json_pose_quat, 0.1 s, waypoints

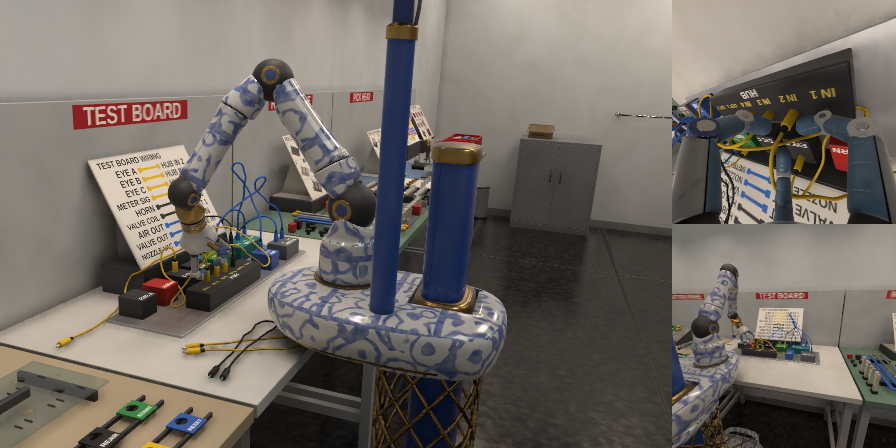R 443 -19 99, 7 -50 -87, 80 55 -25, 34, tips 0 -24 133, 20 12 133, -24 13 131. Base. Camera -313 1241 597, 30 -92 -25, -94 -33 5
{"arm": {"position": [0.443, -0.019, 0.099], "rotation": [0.144, 0.424, 0.867, -0.216], "gripper": 0.034, "thumb": [0.000, -0.024, 0.133], "index": [0.020, 0.012, 0.133], "middle": [-0.024, 0.013, 0.131]}, "base": [0.000, 0.000, 0.000]}

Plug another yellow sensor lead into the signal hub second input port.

{"arm": {"position": [0.442, 0.013, 0.139], "rotation": [0.143, 0.425, 0.867, -0.216], "gripper": 0.038, "thumb": [0.000, -0.026, 0.133], "index": [0.022, 0.013, 0.133], "middle": [-0.026, 0.014, 0.131]}}
